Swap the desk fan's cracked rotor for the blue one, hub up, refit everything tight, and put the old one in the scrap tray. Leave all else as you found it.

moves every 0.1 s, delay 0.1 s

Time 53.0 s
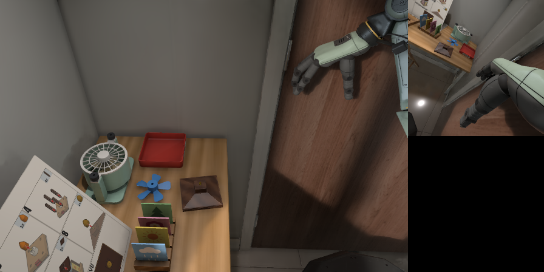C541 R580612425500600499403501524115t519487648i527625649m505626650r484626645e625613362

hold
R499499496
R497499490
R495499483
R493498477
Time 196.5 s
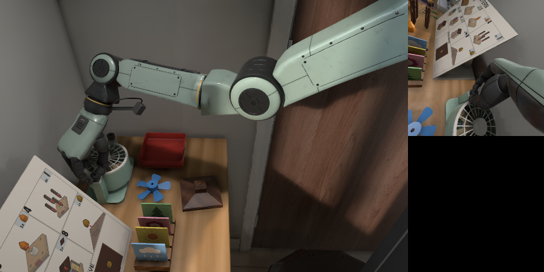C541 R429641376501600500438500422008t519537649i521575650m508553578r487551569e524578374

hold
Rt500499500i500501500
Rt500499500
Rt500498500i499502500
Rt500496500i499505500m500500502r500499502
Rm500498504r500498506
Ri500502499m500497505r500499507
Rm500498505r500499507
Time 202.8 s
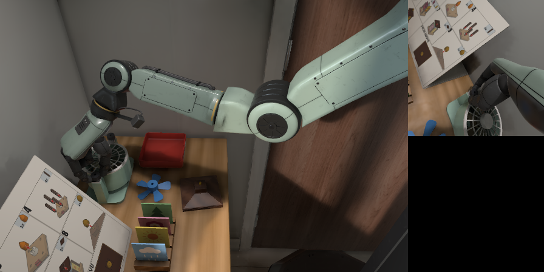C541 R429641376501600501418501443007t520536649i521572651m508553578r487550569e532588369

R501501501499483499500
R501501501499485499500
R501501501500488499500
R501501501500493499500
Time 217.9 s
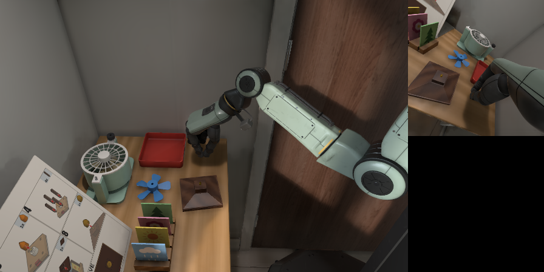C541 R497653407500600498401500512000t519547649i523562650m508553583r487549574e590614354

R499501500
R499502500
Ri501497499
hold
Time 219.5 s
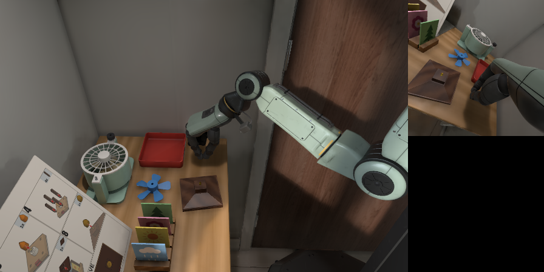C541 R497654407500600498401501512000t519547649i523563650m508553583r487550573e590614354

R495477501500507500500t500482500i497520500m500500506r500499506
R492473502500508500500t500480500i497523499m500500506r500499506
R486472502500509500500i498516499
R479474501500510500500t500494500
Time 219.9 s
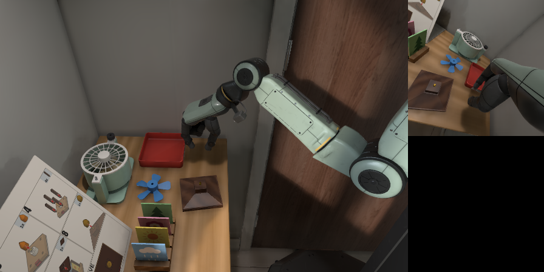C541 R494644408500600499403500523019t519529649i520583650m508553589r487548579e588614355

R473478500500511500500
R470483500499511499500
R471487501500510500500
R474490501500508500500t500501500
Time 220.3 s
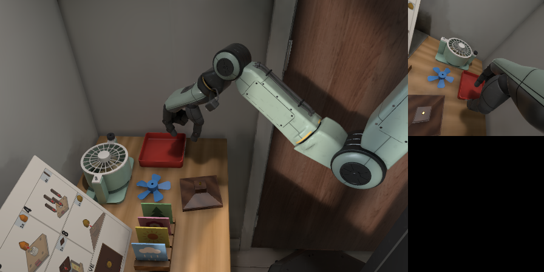C541 R482635408500600498408501539025t519526649i520586650m508553589r487548580e579612359

R479490501500507500500
R484491501500505500500
R492495500
R498498500501501501500
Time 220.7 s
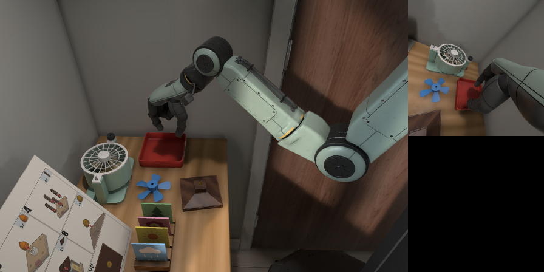C541 R473631408501600498412502547024t519526649i520586650m508553589r487548580e570609362

hold
hold
hold
Rt500496501i500506501m499500505
Rt500484502i500519502m498506526
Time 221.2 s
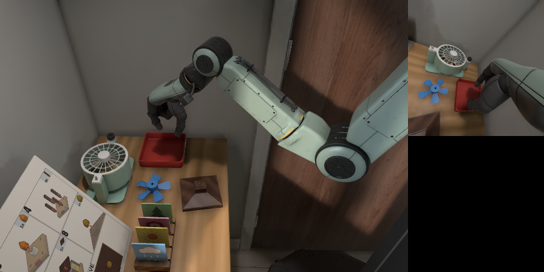C541 R473631408500600498412500548024t519526649i520586650m508553589r487548580e570609362

Rt500471501i507531501m497533551
Rt501470499i510530498m501563552
Rt500476497i508518497m501559531
Rm502540508
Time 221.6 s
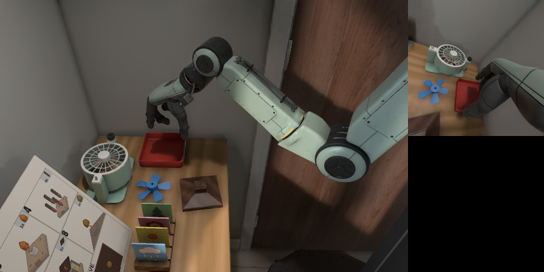C541 R473631408500600498412500548083t519499650i526618651m506584642r487548580e570609362

Ri502503499m501518500
hold
Rt500505501i500497501m500500499
R498500500500501500500t500508501i500493501m500494500
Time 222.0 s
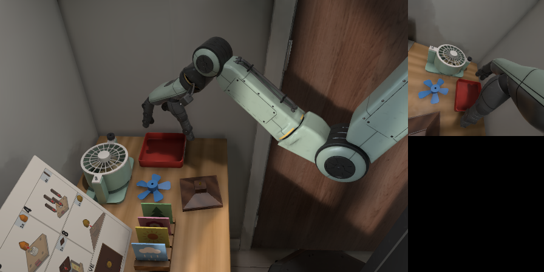C541 R473631409500600498412500548115t519487647i531626649m508625650r487548580e570609362

R495499501500503500500t500511501i500490501m500491500
R492499501500505500500t500511500i500490500m500490500
R491499501500506500500t500511500i500490500m500489500
R488499501500506500500t500510500i500490500m500489500
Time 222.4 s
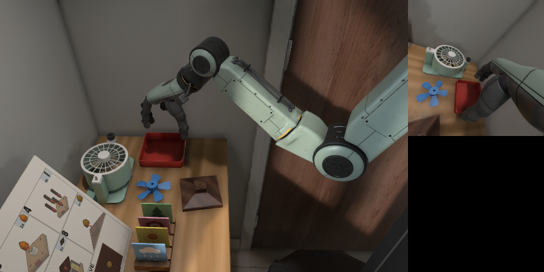C541 R471631409500600498414501552097t519499649i531614650m508616650r487548580e568609362

R486499501500508500500t500510500i500490500m500489500
R485498501500509500500t500511500i500490500m500489500
R485497502500509500500t500511500i500490500m500489500
R485498502500510500500t500510500i500489500m500489500
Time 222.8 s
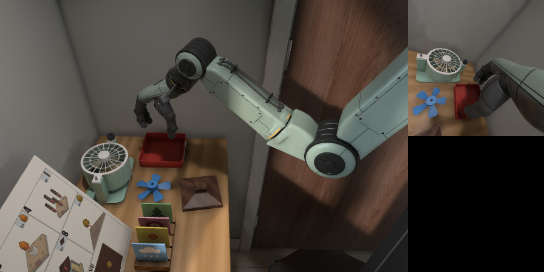C541 R465630409500600498421501562070t519512649i531601650m508602650r487548580e563607363

R483498501500511500500t500509500i500489500m500489500
R482498502501511500500t500509500i500489500m500489500
R481498502501511500500t500509500i500494500m500495500
R481499502500512500500t500502500i500494500m500495500
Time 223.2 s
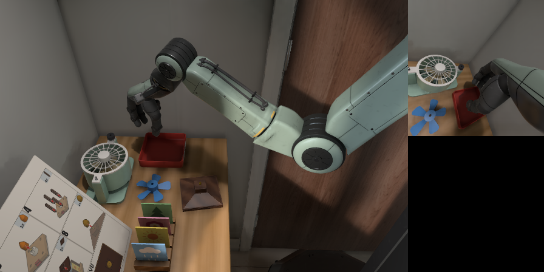C541 R458629410500600498432501574044t519524649i531587650m508588650r487548580e556604363

R481499502500512501500t500503500m500496500
R480498502501512501500t500504499i500496499m500497499r500500499
R479497500501512500500t500499500i500499500m500499500r500500499
R480498500500512500500t500501500i500501500r499500500
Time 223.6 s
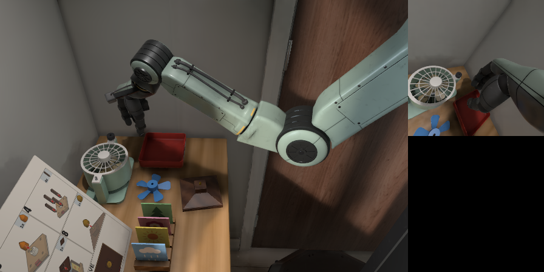C541 R449629411499600498447501585033t519530649i531581650m508582650r487548580e546599364

R481499501500512500500i500501500r500500501
R481499502500511500500
R483499503501511500500
R484501503501510500500
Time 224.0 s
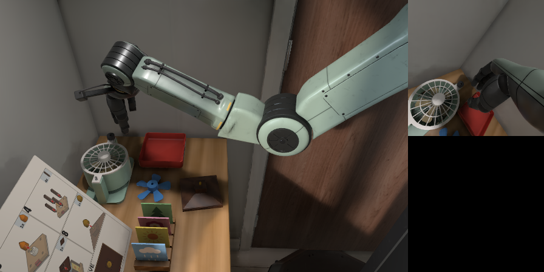C541 R440628411499600498464501593032t519530649i531582650m508582650r487548580e535591364

R484503503500510500500
R487506502500509501500
R490508502500508501500
R492508501500508500500
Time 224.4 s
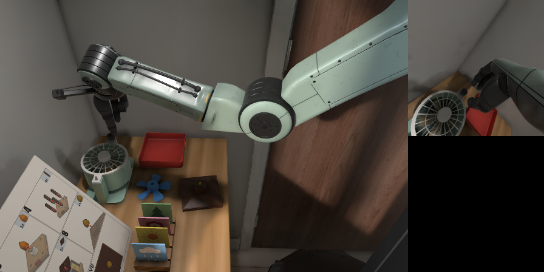C541 R433630413499600499479501598032t519530649i531582650m508582650r487548580e527583365

R492506501501507500500
R493506501501505500500
R495505501500504500500
R498503501500503500500
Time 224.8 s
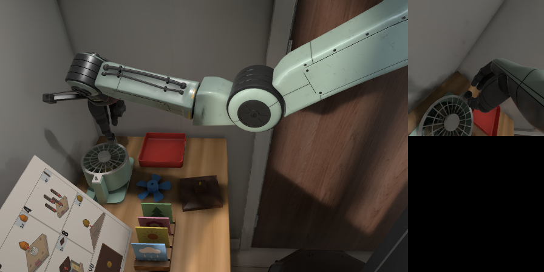C541 R429633413499600499489501599032t519530649i531582650m508582650r487548580e521577365

hold
hold
hold
hold
R500503500
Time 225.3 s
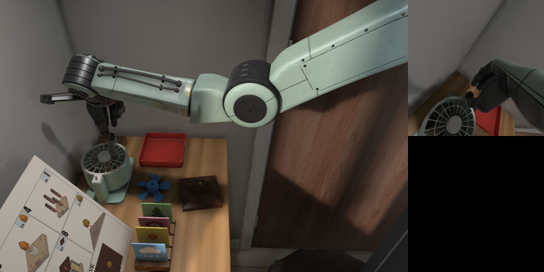C541 R429634414499600499492501600032t519530649i531582650m508582650r487548580e520575365

R500506500
R500508500
R501509500
R501509500
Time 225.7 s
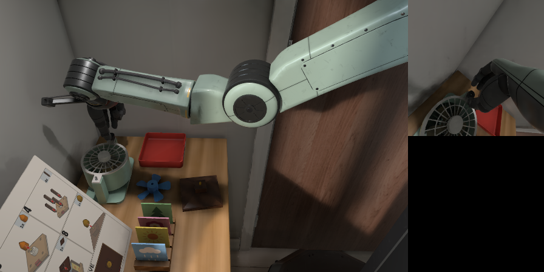C541 R429637414499600499492501600032t519530649i531582650m508582650r487548580e519575365

R501509500
R500507500
R500505500
R500503499
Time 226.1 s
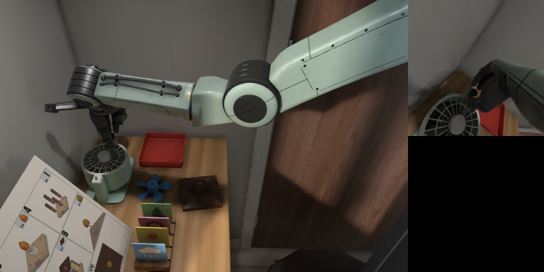C541 R429640414499600499492501600032t519530649i531582650m508582650r487548580e519575365

hold
hold
hold
Rt500503500i500497500m500496500
R501502500t500504500i500495500m500495500
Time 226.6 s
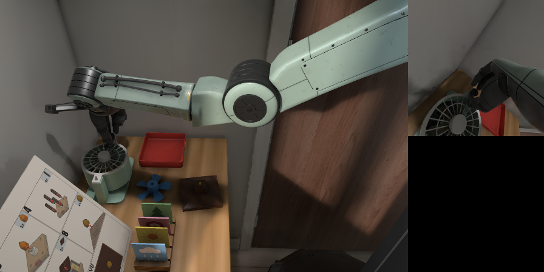C541 R429641413499600499492501600031t519531648i531582650m508582650r487548580e519575365

Rt500504500m500495500
R501502500t500505500i500495500m500495500
Rt500505500i500495500m500495500
R501502500500500500500t500505500i500495500m500495500
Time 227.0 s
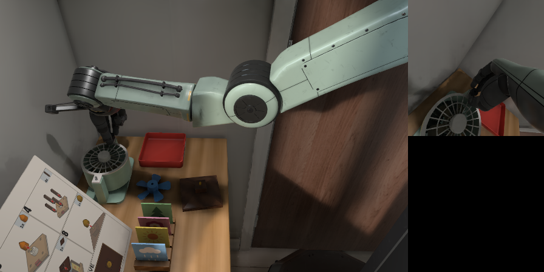C541 R429641413499600499492501600022t519534649i531575650m508575650r487548580e520575365

Rt500505500i500498500m500495500
Rt500506500i500500499m500499500
R501502500t500506500i500501500
R501501500t500504499i500497500m500497499r500500499
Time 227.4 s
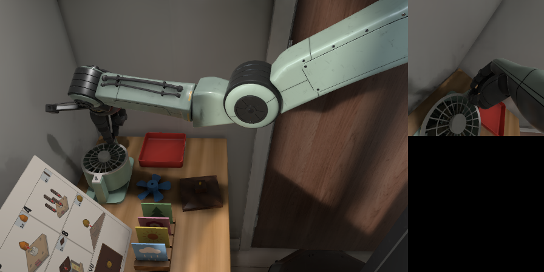C541 R429641413498600499492501600016t520538650i531574650m508573651r487548580e520576365

Rt500506498i499494499m500494498r500500497
R501501501t500507497i499493498r500500496
Rt500508497r500500496
Ri499496499r500500496
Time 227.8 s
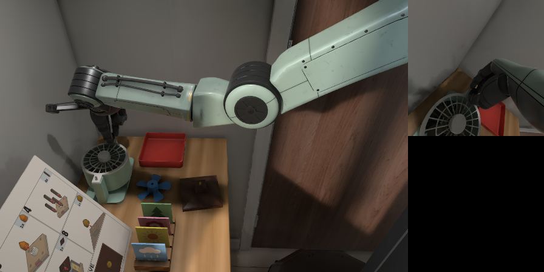C541 R429641413499600499492501600014t520538649i531572650m508571650r487549577e520576365

Rr500500497
Rr500500497
Rr500501497
hold
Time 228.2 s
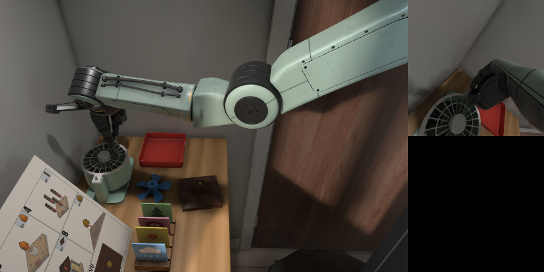C541 R429641413499600499492501600014t520539648i531573650m508571650r487549573e520576365

Rr500501497
hold
Rr500501497
hold
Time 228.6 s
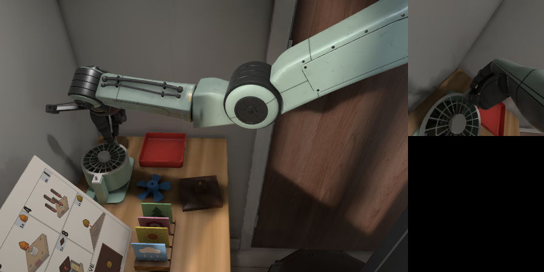C541 R429641413499600499492501600014t520539648i531573650m508571650r487550569e520576365

R501500500500497500500
R501500500500495500500r499501499
R501500500500497500500
hold
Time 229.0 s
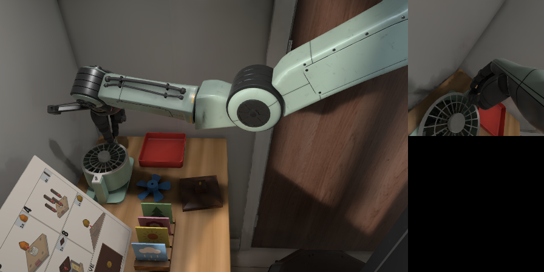C541 R429641413499600499487501599014t520539648i531573650m508571650r486551567e521578365

hold
R501500500500497500500
R500500500500494500500
hold
hold
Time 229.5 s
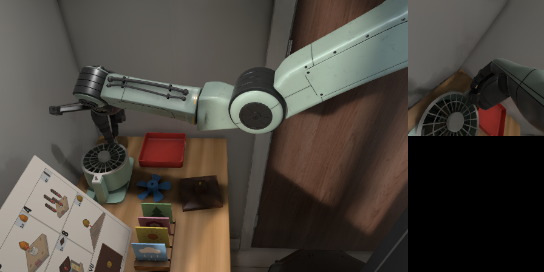C541 R429641413499600499483501599014t520539648i531573650m508571650r486551567e523579365

R500500500500497500500
R500499500500494500500
hold
hold
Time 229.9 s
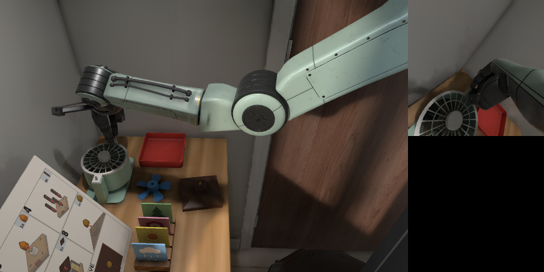C541 R429641413499600499478501597014t520539648i531573650m508571650r486551567e524581365

R499499500500497500500
R499499500500494500500
hold
Rt499505499m500498499r500500501
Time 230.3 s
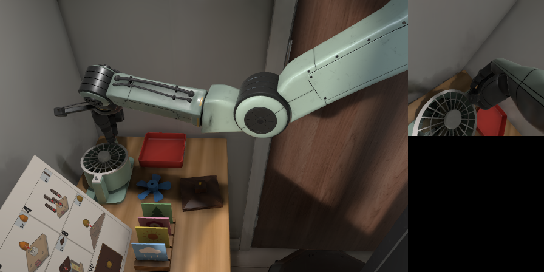C541 R429641413499600499472501596014t520539648i531573650m508571650r486551567e525582365

Rr501500502
R500499500t499507499m500497499
R500499500500499500500t499506499i500497499m500498499r500499502
R500499500500495500500t500507498
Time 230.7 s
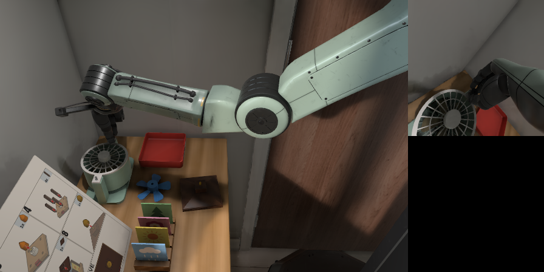C541 R429641413499600499472501596014t520538649i531573650m508571650r487551569e526582365

R500500500500491500500t500506498
R500500500500487500500
R500499500499484500500
R500499500499482501500
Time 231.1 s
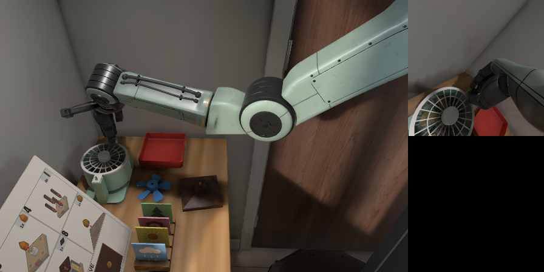C541 R429641413499600499459501591014t520538649i531573650m508571650r486550570e529585366

R501500500500480501500
R501500500500478500500
R500499500500477500500t499507499i499496499m500497499
R501500500500477500500t499507498r500500499
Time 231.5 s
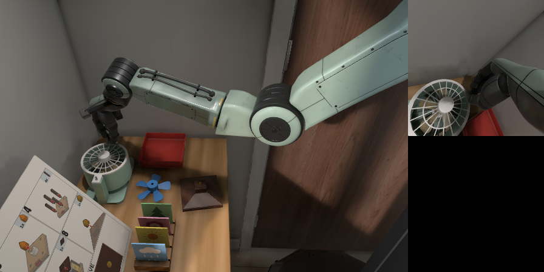C541 R430641414500600499434501575014t520538649i531573650m508571650r486550570e534589368

R501500500500476500500t500508498r500501499
R501500500499475500500i499495498m500496498r500501498
R501500501499476500500
R500500501500476500500
